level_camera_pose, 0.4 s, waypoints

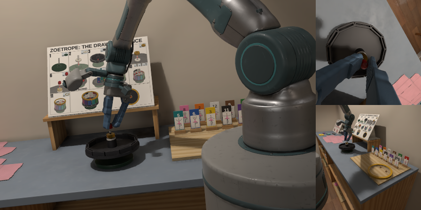R -208 335 1175, -25 96 -14, -84 -29 -46, 15. Base. Camera 1213, -3 23 97, 99 11 0
R448584544475596486416471454015 B500500500

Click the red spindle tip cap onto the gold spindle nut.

R448587544475596486416471454010 B501501500
